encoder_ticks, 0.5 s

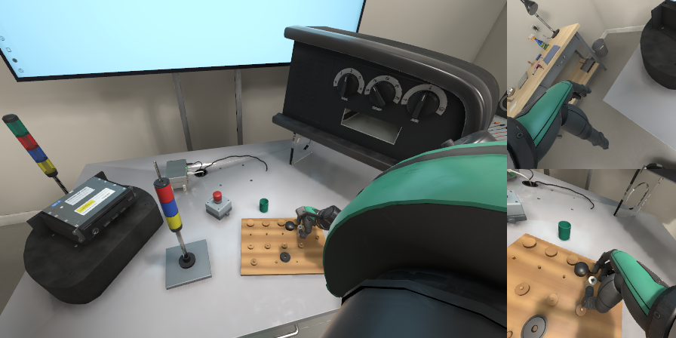R joints 21 80 -79 83 -24 -18 158, 339 -531 800, 20 23 -95, 72 -69 -1, 16, tips 17 25 106, 17 68 108, 6 43 74, -10 40 66, -21 39 60. L joints 6 14 -5 119 -9 -96 39, 449 280 1018, -1 0 -100, -82 -57 1, 96, tips 15 12 123, 21 -106 124, 4 -106 125, -13 -107 122, -28 -104 102. Torso joints 414. Base. Head -42 38. Camera 68 -58 1486, 58 -53 -62, -67 -74 0
2283,2954,1147,2995,1777,1841,3843,16,17,25,106,17,68,108,6,43,74,-10,40,66,-21,39,60,2122,2211,1991,3400,1944,956,2490,96,15,12,123,21,-106,124,4,-106,125,-13,-107,122,-28,-104,102,414,0,0,2048,1571,2479

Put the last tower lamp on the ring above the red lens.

2282,2955,1147,2997,1777,1839,3843,9,18,30,106,17,62,108,6,44,74,-10,40,66,-21,40,60,2122,2211,1991,3401,1944,956,2490,96,15,12,123,21,-106,124,4,-106,125,-13,-107,122,-28,-104,102,414,0,0,2048,1571,2479
